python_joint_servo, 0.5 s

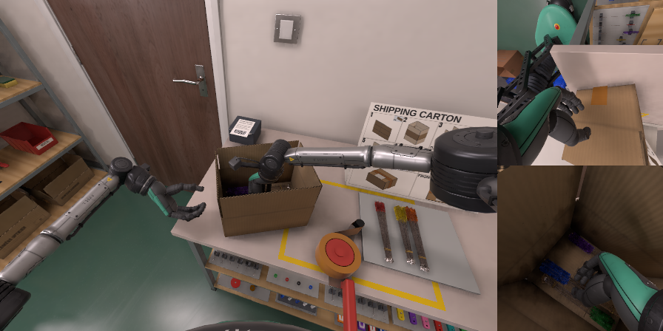R joints 78 24 -107 81 -101 53 -129, 450 -21 873, -48 5 -87, 86 23 -46, 13, tips 15 32 124, 21 59 126, 4 60 125, -12 57 122, -28 57 109. L joints 24 37 -28 75 -80 88 -56, 443 143 928, 16 -99 -3, 54 6 84, 36, tips 15 -21 124, 21 -72 125, 4 -72 125, -12 -73 122, -28 -74 109. Torso joints 375. Base. Head 0 45. Camera 91 0 1434, 69 0 -72, 0 -100 0
right.servo_j([1.359, 0.423, -1.869, 1.410, -1.759, 0.927, -2.245])
right.gripper.move(0.013)
right.move_thumb(0.015, 0.032, 0.124)
right.move_index(0.021, 0.059, 0.126)
right.move_middle(0.004, 0.060, 0.125)
right.move_ring(-0.012, 0.057, 0.122)
right.move_little(-0.028, 0.057, 0.109)
left.servo_j([0.420, 0.645, -0.482, 1.312, -1.388, 1.540, -0.976])
left.gripper.move(0.036)
left.move_thumb(0.015, -0.021, 0.124)
left.move_index(0.021, -0.072, 0.125)
left.move_middle(0.004, -0.072, 0.125)
left.move_ring(-0.012, -0.073, 0.122)
left.move_little(-0.028, -0.074, 0.109)
torso.move(0.375)
base.move(0.000, 0.000, 0.000)
head.move(0.000, 0.786)

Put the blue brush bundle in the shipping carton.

right.servo_j([1.311, 0.395, -1.884, 1.351, -1.783, 0.881, -2.254])
right.gripper.move(0.001)
right.move_thumb(0.017, 0.048, 0.119)
right.move_index(0.020, 0.047, 0.121)
right.move_middle(0.004, 0.059, 0.125)
right.move_ring(-0.012, 0.054, 0.121)
